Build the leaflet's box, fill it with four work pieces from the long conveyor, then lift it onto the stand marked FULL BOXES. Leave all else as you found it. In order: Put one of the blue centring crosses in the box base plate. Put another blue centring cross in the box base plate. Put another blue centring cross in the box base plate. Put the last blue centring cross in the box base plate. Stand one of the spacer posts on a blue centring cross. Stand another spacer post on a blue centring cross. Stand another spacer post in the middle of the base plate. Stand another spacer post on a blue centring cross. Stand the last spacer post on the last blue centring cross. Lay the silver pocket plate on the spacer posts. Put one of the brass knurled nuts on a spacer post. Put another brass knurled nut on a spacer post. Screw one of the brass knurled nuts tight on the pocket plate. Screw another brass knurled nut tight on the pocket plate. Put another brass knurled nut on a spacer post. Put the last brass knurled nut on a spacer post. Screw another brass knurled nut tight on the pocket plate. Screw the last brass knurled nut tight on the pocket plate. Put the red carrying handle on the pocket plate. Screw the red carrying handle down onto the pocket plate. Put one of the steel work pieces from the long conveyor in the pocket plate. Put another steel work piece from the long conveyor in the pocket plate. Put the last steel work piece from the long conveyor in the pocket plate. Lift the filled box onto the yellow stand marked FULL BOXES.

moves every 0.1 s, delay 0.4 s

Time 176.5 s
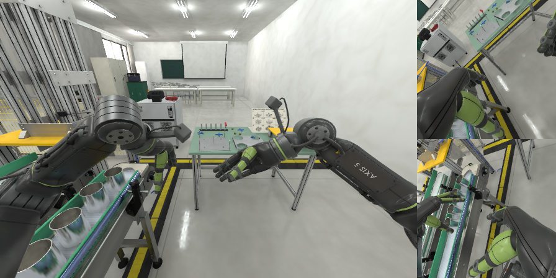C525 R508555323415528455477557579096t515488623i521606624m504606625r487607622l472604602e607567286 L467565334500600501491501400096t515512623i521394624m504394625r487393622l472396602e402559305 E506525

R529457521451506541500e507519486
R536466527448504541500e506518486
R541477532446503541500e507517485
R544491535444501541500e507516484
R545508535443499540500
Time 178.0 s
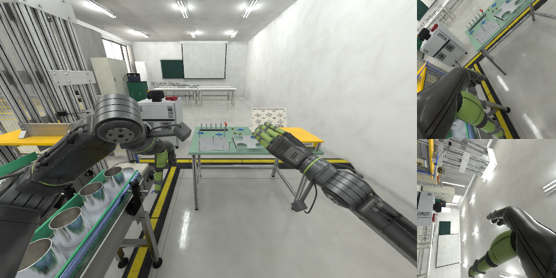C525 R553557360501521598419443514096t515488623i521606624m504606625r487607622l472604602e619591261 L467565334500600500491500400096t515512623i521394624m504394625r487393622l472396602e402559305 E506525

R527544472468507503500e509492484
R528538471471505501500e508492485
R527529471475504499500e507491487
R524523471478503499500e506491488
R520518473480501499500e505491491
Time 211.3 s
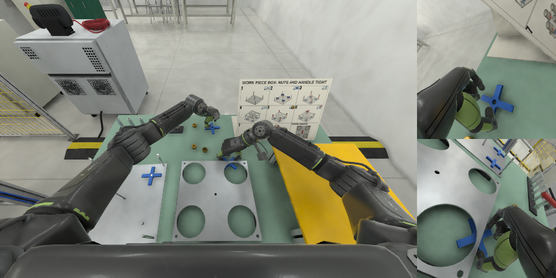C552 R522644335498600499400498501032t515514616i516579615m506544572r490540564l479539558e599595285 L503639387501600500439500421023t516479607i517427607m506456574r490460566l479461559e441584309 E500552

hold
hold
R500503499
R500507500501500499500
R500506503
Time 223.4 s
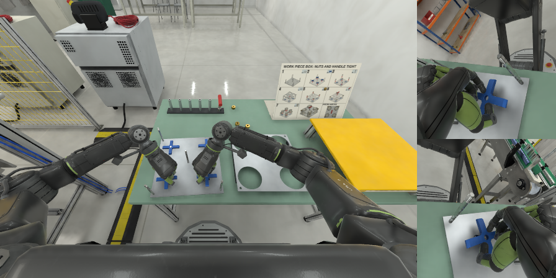C552 R497641313498600500434499425013t517527607i518565608m506544566r490541559l478541554e576596299 L455642310501600500425501567013t518472606i517434609m506455563r490457556l478459551e386588277 E500552

hold
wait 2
R504503496499500500500 L498503496498500501500e499498501
R507507493498500500500 L495507493497500501500
R506508494 L496507495498500500500
R502507497 L499506497499500500500
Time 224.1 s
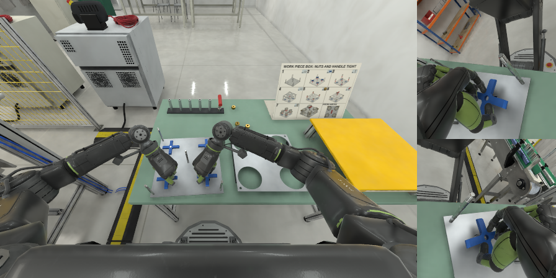C552 R497641313498600500434499425013t517527607i518565608m506544566r490541559l478541554e576596299 L455642310501600500425501566013t518473607i518435609m506455563r490457556l478459551e387588277 E500552

R501506499 L500506499
R501505499 L501506499
R501503499
hold
hold
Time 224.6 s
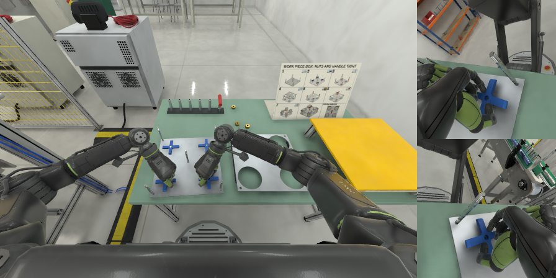C552 R498645311498600498434498425013t517527607i518565608m506544566r490541559l478541554e577598297 L453645308501600497425503566013t517473607i518435609m506455563r490457556l478459551e386588277 E500552

Rt500501499i500497498 Lt500496498i501506497
Rt500501500i500499500 Lt500499499i500502499
Rt500499500i500501500 Lt500501500i500499500
Rt500496501i500503500 Lt500504500i500497500
Rt500495500i500505500 Lt499506501i499495500
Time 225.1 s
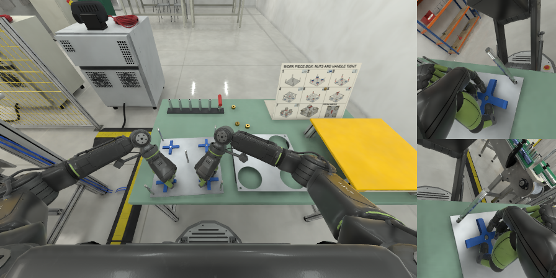C552 R498646311498600498434498425013t517527607i518565608m506544566r490541559l478541554e577599297 L453647308500600497425503566013t517473607i518435609m506455563r490457556l478459551e387589277 E500552

Ri499505500m500500501r500500501l500500501 Lt499504500i499495499m500501505r500500503l500500503
Rt499499499m500499504r500500502l500498503 Lm500501506r500501504l500501503
Rm500499505r500500503l500499504 Lt500499499i500499499m500500506r500502507l501502506
R500498499m500500505r500501503l501499504 L501497500m500500506r500501504l500501503
R499488501m500500504r500500502 L502489501m500500505r500499503l500500503
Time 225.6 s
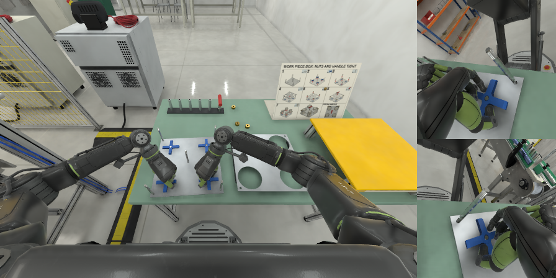C552 R498646311498600498434498425019t517523607i517569608m506544566r490541559l478541554e577599297 L453647308501600497425503566020t517477607i517430609m506455563r490457556l478459551e387589277 E500552

R497476503500501501500r500500502 L503479502500499500500r500500502l500500502
R495464504500509500500i500499499l500500501e504486508 L505469504500495500500m500500502r500500502
R494458505500518500500r500500502 L507461506500489500500l500500502
R496456504500526500500r500499501 L506456505500481501500r500501501
R499459502500530500500 L504455502500475501500r500501501l501500501
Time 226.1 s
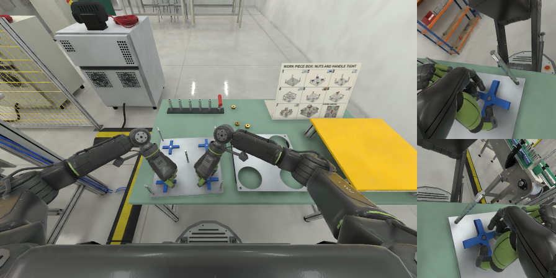C552 R498643311498600498434498425020t516523606i517572608m506544573r490542563l479539559e577598297 L454644309501600497425503566020t517477606i517429608m506456573r490458563l478460557e387588277 E500552

R500465500500528500500r500499501 L502461500500476500500r500501501
R499473500500522500500 L502470499500481500500
R500485500500513500500 L501483500500489500500r500500501
R501495500
hold
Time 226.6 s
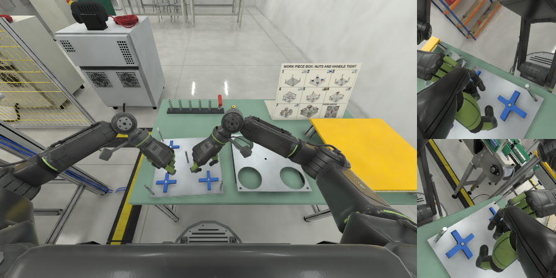C552 R496622313498600499409498458019t516523606i517571607m506543574r490541565l479539559e583592299 L456623311501600498408502540020t517477606i517429608m506456574r490460565l479460559e382581276 E500552

hold
hold
L501499498
R501499498 L501499498
R501499498
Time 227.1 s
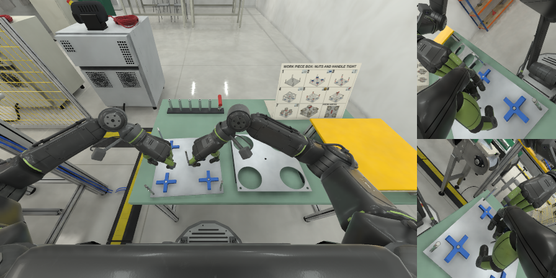C552 R495617314498600499404498473019t516523606i517571607m506543574r490540566l479539559e586590299 L456617312501600498404502527020t517477606i517429608m506456574r490460566l479460559e379578273 E500552

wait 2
Lt500501501i500499502m500500501
Lt501506509i500492511m499499512
Lt501517517i501479517m498490532
Lt501527515i504473513m499462545
Lt500528507i506477504m501441536
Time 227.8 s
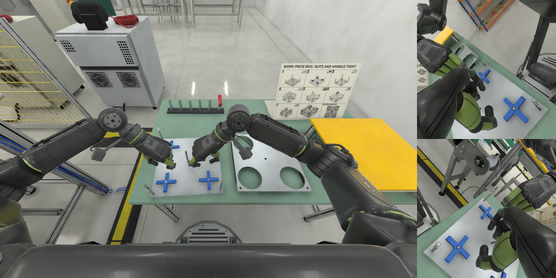C552 R495617313498600499404498472019t516523606i517571607m506543574r490540566l479539559e586590299 L456617311501600498404502527020t517477606i517429608m506456574r490460566l479460559e379578273 E500552

Lt498517501i506488500m502457517
Lt497507499i503495499m501476501
Lt498502499m500490499
Lm500493500
Ri500500501
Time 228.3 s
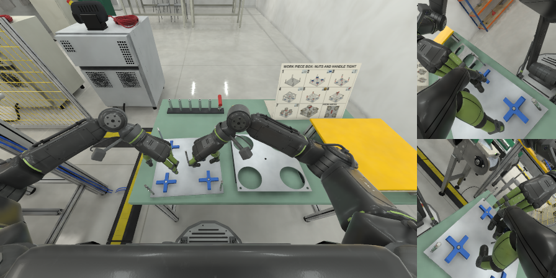C552 R495617313498600499404498472019t516523606i517571607m506543574r490540566l479539559e586590299 L456617311501600498404502527095t517510624i523395624m506404626r490460566l479460559e379578273 E500552

Rt501498503i500504506m500500504
Rt501489513i501515515m499501521
Rt500477517i501527516m499522542
Rt499471512i504528508m500555544
Rt498477504i506515502m501553527
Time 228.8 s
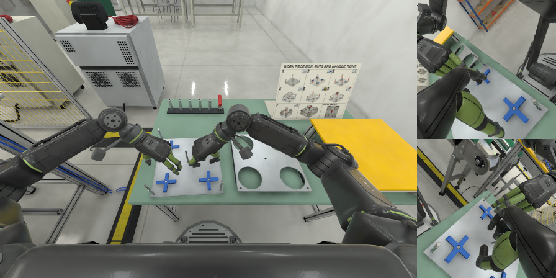C552 R495617313498600499404498472020t517522607i517572610m506543575r490540566l479539559e586590299 L456617311501600498404502527096t515512623i524394624m506394625r490460566l479460559e379578273 E500552

Ri505506499m501536507
Ri503502500m501517500
hold
Rt500499500
B503498502
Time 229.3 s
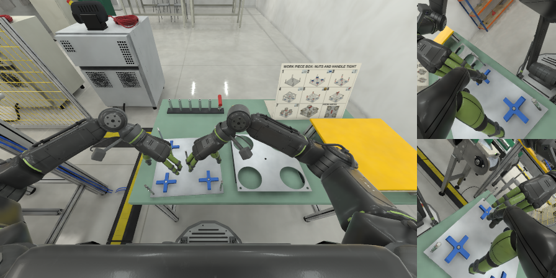C552 R495617313498600499404498472094t516490624i522604625m506594626r490540566l479539559e586590299 L456617311501600498404502527096t515512623i524394624m506394625r490460566l479460559e379578273 E500552

B510491507
B521482513
B531474519
L505500503 B539468525
R502501503 B545463528
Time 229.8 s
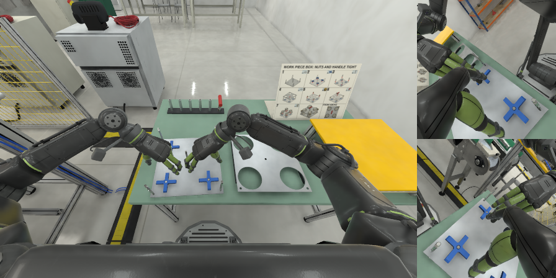C551 R496617314498600500404498472096t515488623i523605625m507606625r490540566l479539559e586590299 L456617312502600498404502527096t515512623i524394624m506394625r490460566l479460559e379578274 E500552

B547462529
B545463528
B540467526
B534473522
B525480516
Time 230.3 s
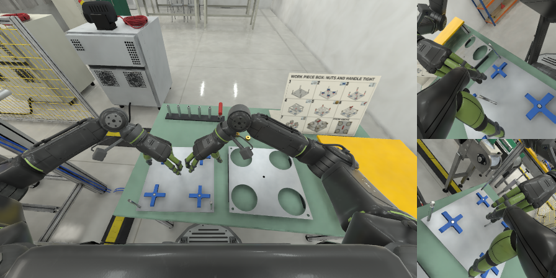C552 R496617314498600499404498472096t515488623i523605625m507606625r490540566l479539559e585590295 L457617311501600498404502527096t515512623i524394624m506394625r490460566l479460559e377578272 E500552

B514488509
hold
hold
hold
hold
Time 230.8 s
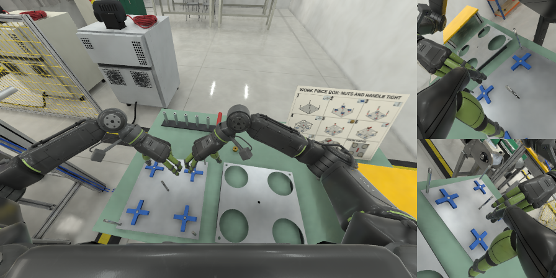C552 R495617313498600499404497472096t515488623i523605625m507606625r490540566l479539559e584589296 L456617310501600497404502527096t515512623i524394624m506394625r490460566l479460559e377577271 E500552

hold
hold
hold
hold
hold
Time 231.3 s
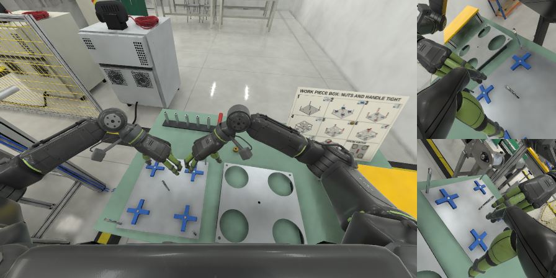C551 R495617314498600499404498472096t515488623i523605625m507606625r490540566l479539559e586590299 L456617311502600498404502527096t515512623i524394624m506394625r490460566l479460559e379578273 E500552

hold
hold
hold
hold
R501494511500506500500t500512502i500489501m500490500 L503499513500495500500t500484502i500515502m500511500
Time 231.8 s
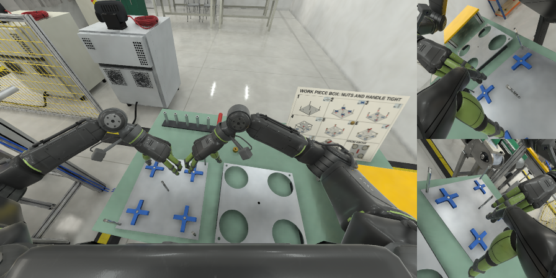C552 R495617313498600499404498472096t515488623i523605625m507606625r490540566l479539559e586590299 L456617311501600498404502527096t515512623i524394624m506394625r490460566l479460559e379578273 E500552

R502490525500513500500t500514502i500488501m500488500 L505499529500489501500t500483502i500516502m500512500
R502490537500519500500t500513501i500488500m500489500 L507499541501485501500t500485501i500513501m500511500
R503494543500522500500i500490500m500488500 L508499547501482501500t500490500i500509500m500512500
R503496545500523499500i500489500m500488500 L509499549501481501500t499488500i500509500m500512500
R503497545501524499500t499503498i500489500m500488500 L509498549501481501500t500487500i500509500m500512500
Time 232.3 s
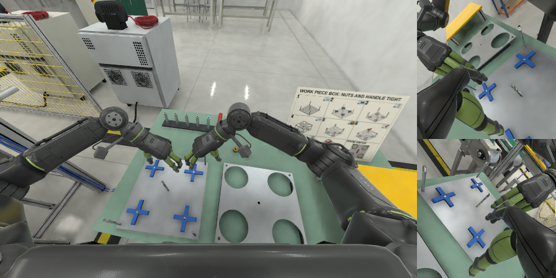C552 R495615317498600499402498478091t515493624i523598626m506600626r490540566l479539559e586589299 L457617316502600497403502522087t515504624i523403626m506400626r490460566l479460559e379578274 E500552

R503498546501524500500t499508500i500490500m500488500 L509499549502481501500t500489500i500509500m500512500
R503499546501524500500t500511500i500488500m500488500 L508499550502481501500t500491500i500511500m500512500
R502499546501524500500t500511500i500493500m500489500 L508499550501481501500t500501499i500502499m500502499e522496523
R502499546500524499500t500510500i500494500m500494500 L509498550501481501500t500495499i500504499m500503499r500500499l500500499
R502500547500524499500t500510500i500496500m500497500 L509498551502481501500t500497500i500505500m500505500r499500500l500501500
